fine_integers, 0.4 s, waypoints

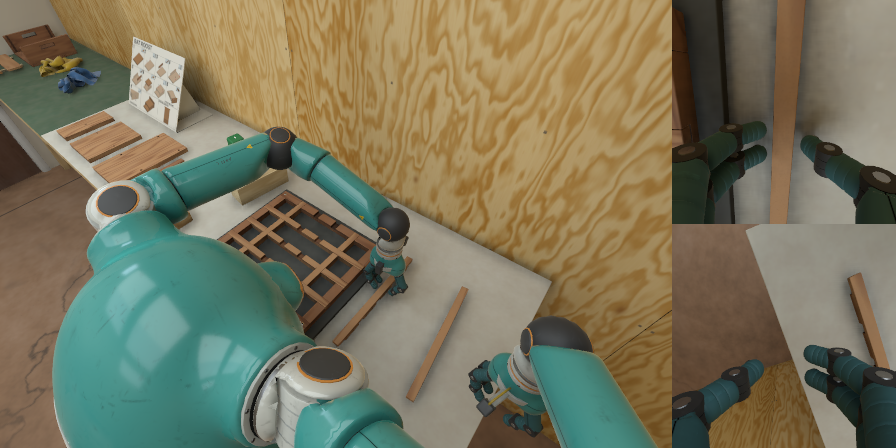R 267 -423 144, 0 0 -100, 28 96 0, 34, tips 0 -26 145, 12 25 146, -12 25 147. L 409 -100 25, 0 0 -100, 0 -100 0, 28, tips 0 23 145, 12 -23 146, -12 -22 147. Base. Camera -32 -346 794, 50 46 -73, 65 -76 -3
26718,-42273,14448,4501,31091,-61,3379,0,-2591,14525,1152,2466,14630,-1151,2528,14677,40873,-9978,2533,31416,78,-53,2822,0,2283,14546,1152,-2279,14625,-1151,-2219,14672,0,0,0

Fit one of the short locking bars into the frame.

26720,-42274,14461,4502,31086,-59,3367,0,-2549,14512,1151,2504,14629,-1151,2570,14607,40874,-9979,1933,31398,77,-43,1435,0,1506,14544,1151,-1661,14624,-1151,-1451,14672,5,1,0
